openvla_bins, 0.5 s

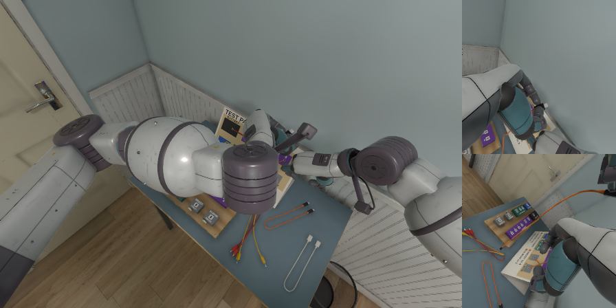R 220 77 649, 11 41 90, -88 -38 28, 17, tips 24 32 133, 26 84 135, 9 54 93. L 134 -45 527, 68 8 73, 48 71 -52, 0, tips 25 -42 134, 27 -70 137, 9 -56 78. Base. Camera 910, 3 -61 -80

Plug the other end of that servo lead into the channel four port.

128 128 128 128 128 128 37 128 128 128 128 128 128 128 128 128 130 127 134 129 111 106 0 128 128 128 128 128 128 128 128 128 128 128 128
